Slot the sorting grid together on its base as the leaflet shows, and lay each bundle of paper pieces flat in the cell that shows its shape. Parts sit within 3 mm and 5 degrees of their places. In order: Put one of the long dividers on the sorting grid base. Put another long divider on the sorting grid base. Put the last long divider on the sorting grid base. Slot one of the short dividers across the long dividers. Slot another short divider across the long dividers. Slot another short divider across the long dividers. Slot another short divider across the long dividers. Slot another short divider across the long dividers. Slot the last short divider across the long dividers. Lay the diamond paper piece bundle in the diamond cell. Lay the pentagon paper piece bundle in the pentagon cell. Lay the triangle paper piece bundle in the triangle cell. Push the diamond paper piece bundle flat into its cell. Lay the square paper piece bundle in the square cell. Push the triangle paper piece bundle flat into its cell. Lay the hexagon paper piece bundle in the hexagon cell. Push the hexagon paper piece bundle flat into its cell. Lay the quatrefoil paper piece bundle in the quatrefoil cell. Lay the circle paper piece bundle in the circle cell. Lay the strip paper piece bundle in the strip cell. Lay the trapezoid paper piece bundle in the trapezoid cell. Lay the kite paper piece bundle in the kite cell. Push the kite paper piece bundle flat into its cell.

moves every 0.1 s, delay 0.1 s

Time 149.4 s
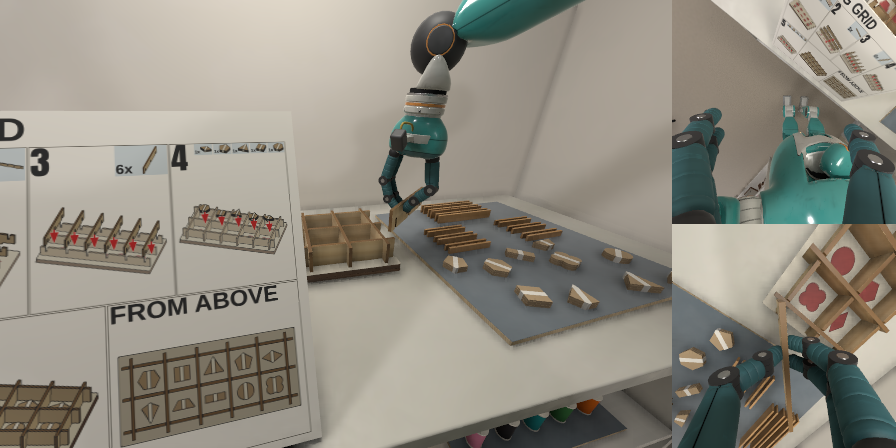C525 R527539351493600504418492556000t500492645i512509647m488509646e595450324 L431454239500600500569500572126t500575645i512426647m488426647e398431183 E454525

R446500491500487500500
R448502491500487500500
R448500491501486501500
R449499491500486501500t500521489i500479490m500482491
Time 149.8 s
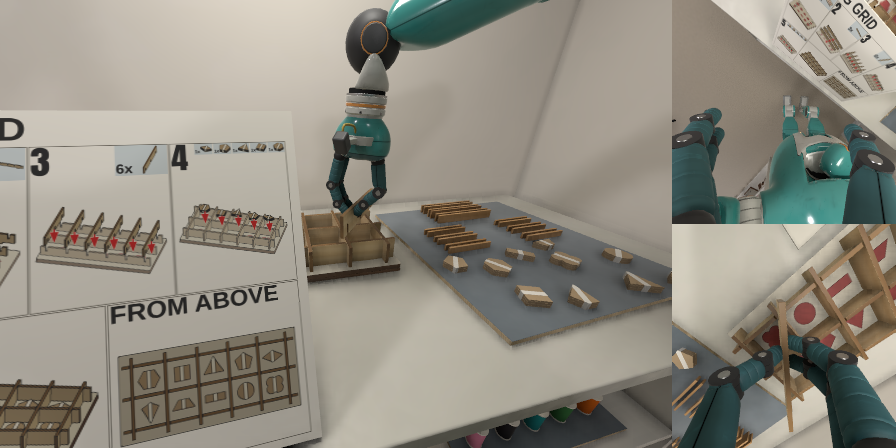C525 R504539347493600503408492539000t500492645i512509647m488509646e578455334 L431454239500600500569500572126t500575645i512426647m488426647e398431183 E454525

R448498491500487501500
R448499490500487500500
R449500489501487500500e451507504
R448500490501487501500e451505501
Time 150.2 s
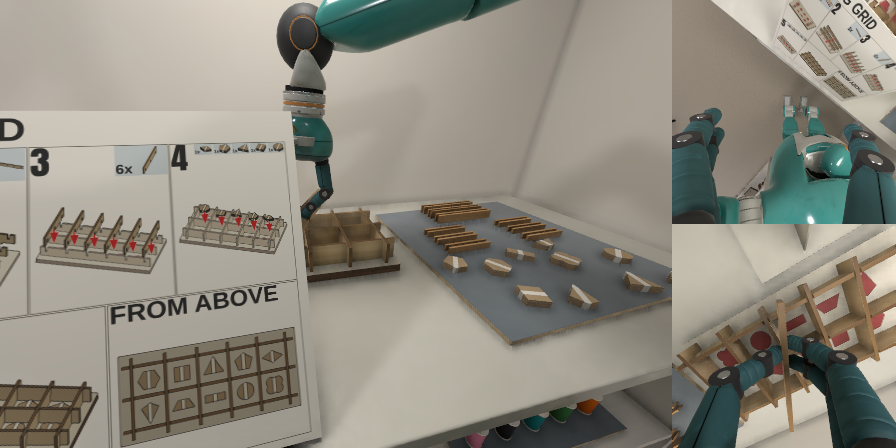C525 R482539343492600501402492519000t500492645i512508647m488509646e558460339 L431454239500600500569500572126t500575645i512426647m488426647e398431183 E454525

R447499490500486501500
R448501489500486500500
R447499491501487500500
R450500492500488501500
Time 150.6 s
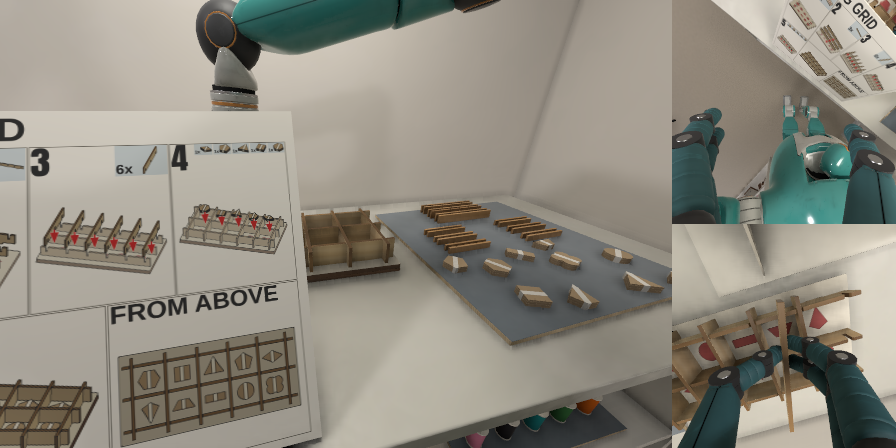C525 R456539338492600500400492496000t500492645i512508647m488509646e531464337 L431454239500600500569500572126t500575645i512426647m488426647e398431183 E454525

R454500492500489501500
R465502494501491500500
R475504496501494500500
R487507498500497501500
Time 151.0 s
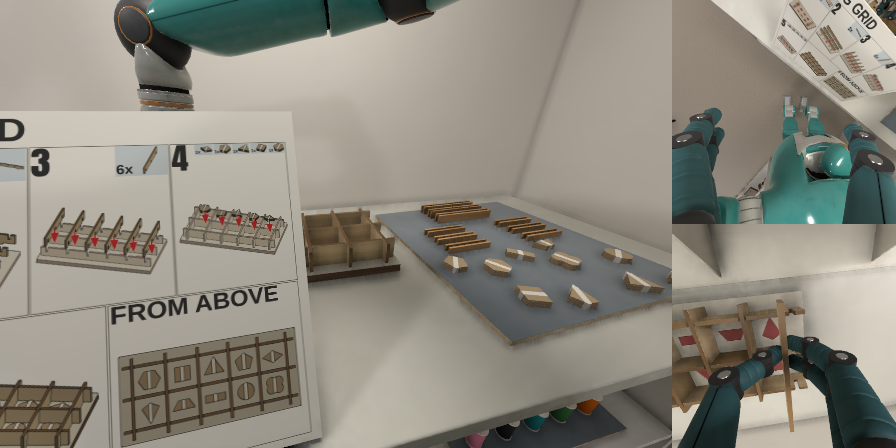C525 R439540335492600498402492482000t500492645i512508647m488509646e518467332 L431454239500600500569500572126t500575645i512426647m488426647e398431183 E454525

R496508499
R500506500
Re499497499
hold
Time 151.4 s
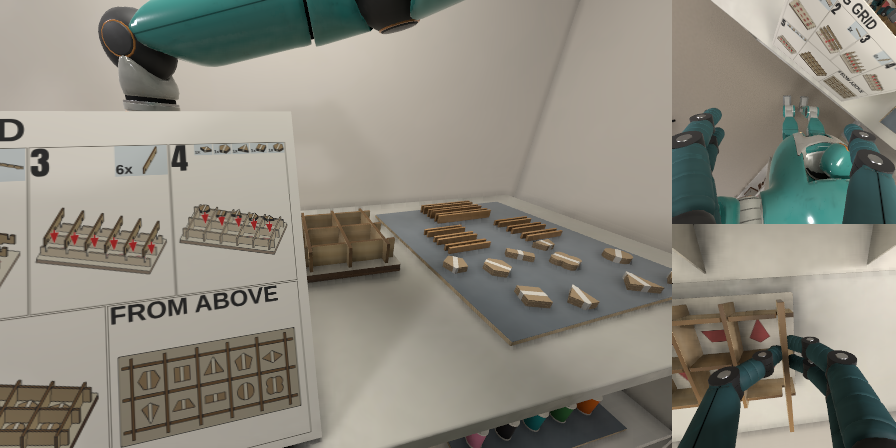C525 R436542334491600498402491480000t500492645i512508647m488509646e514470330 L431454239500600500569500572126t500575645i512426647m488426647e398431183 E454525

hold
R501502500499501500500
R502502501498502500500
R502503501
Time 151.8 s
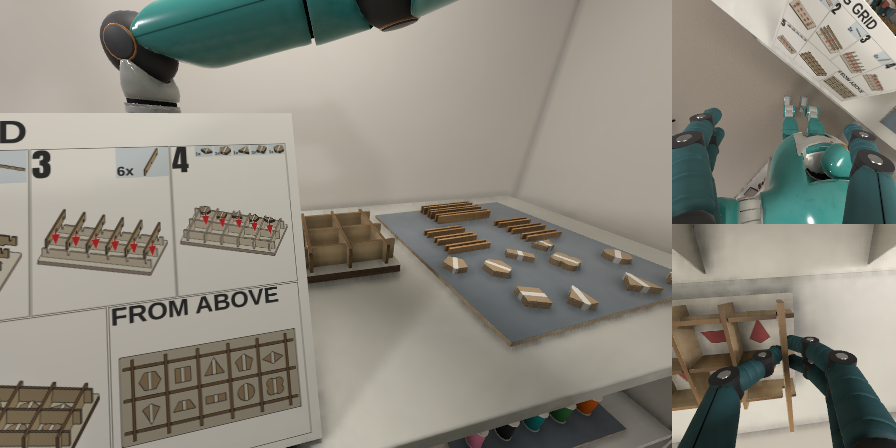C525 R435541338491600497402491481000t500492645i512508647m488509646e513467334 L430452243500600500570500572126t500575645i512426647m488426647e396429186 E454525

R501504500
R500505500
R500506501
R501506501
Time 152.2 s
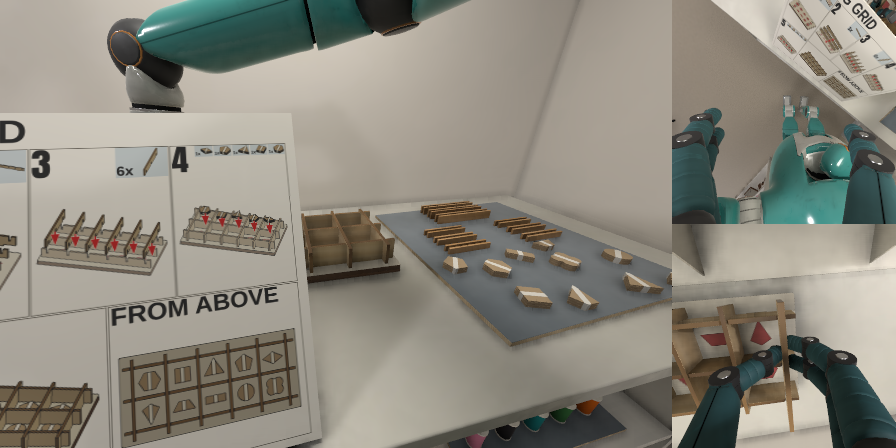C525 R437545334491600496402491482000t500492645i512508647m488509646e514470330 L431454239500600500569500572126t500575645i512426647m488426647e398432182 E454525

R501506500
R500505499
R500504500
R500503500
